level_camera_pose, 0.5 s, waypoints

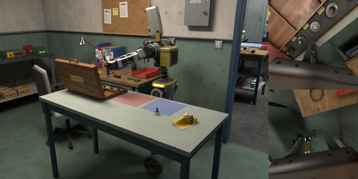R 127 509 2610, -1 100 0, 63 1 78, 68. L -253 527 2168, 1 100 1, 8 -1 100, 13. Base. Camera 680, 0 30 95, 100 1 0
R532627902499600500563501578068 L437632792501600501508499600013 B500500500

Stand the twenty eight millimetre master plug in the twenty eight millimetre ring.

R531627902499600500563501578068 L437632792500600501508499600007 B500500480
